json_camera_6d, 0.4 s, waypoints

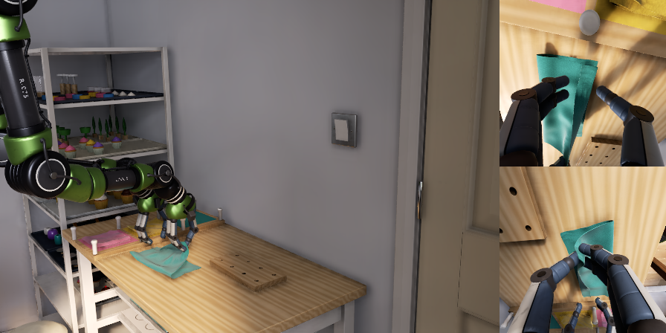R -194 227 1434, 1 96 27, -81 17 -56, 0, tips 0 -8 146, 12 3 148, -12 3 148. L -304 225 1589, 8 98 20, 70 -20 68, 40, tips 0 29 146, 12 -28 147, -12 -28 147. Base. Camera 1383, -3 -98 -21
{"right": {"position": [-0.194, 0.227, 1.434], "rotation": [0.588, 0.212, -0.781, -0.809, 0.167, -0.564], "gripper": 0.000, "thumb": [0.000, -0.008, 0.146], "index": [0.012, 0.003, 0.148], "middle": [-0.012, 0.003, 0.148]}, "left": {"position": [-0.304, 0.225, 1.589], "rotation": [-0.707, -0.083, 0.703, 0.703, -0.197, 0.684], "gripper": 0.040, "thumb": [0.000, 0.029, 0.146], "index": [0.012, -0.028, 0.147], "middle": [-0.012, -0.028, 0.147]}, "base": [0.000, 0.000, 0.000]}

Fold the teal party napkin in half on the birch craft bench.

{"right": {"position": [-0.208, 0.214, 1.420], "rotation": [0.589, 0.211, -0.780, -0.808, 0.136, -0.573], "gripper": 0.000, "thumb": [0.000, 0.004, 0.141], "index": [0.012, -0.007, 0.143], "middle": [-0.012, -0.006, 0.143]}, "left": {"position": [-0.304, 0.225, 1.589], "rotation": [-0.706, -0.076, 0.704, 0.703, -0.198, 0.683], "gripper": 0.040, "thumb": [0.000, 0.029, 0.145], "index": [0.012, -0.028, 0.147], "middle": [-0.012, -0.028, 0.147]}, "base": [0.000, 0.000, 0.000]}
